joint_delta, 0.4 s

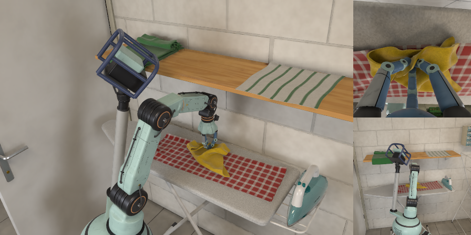R joints -41 8 94 -9 69 115, 369 284 912, 0 0 -100, 31 -95 0, 0, tips 0 -11 148, 4 5 148, -5 4 148. Torso joints 73. Camera 116 -1027 1866, 7 86 -50, 99 -12 -7

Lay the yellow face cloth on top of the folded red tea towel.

R499489507503493500553t500536473i461475456m538477457
